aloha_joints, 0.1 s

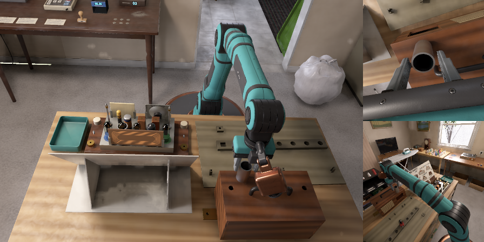R joints 5 17 67 0 96 1, 814 -70 194, 0 0 -100, 11 99 0, 50. Camera 1329 -367 954, -68 11 -72, 11 99 5
[0.091, 0.288, 1.174, -0.005, 1.676, 0.019, 0.45]

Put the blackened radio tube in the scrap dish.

[0.092, 0.290, 1.148, -0.005, 1.701, 0.018, 0.45]
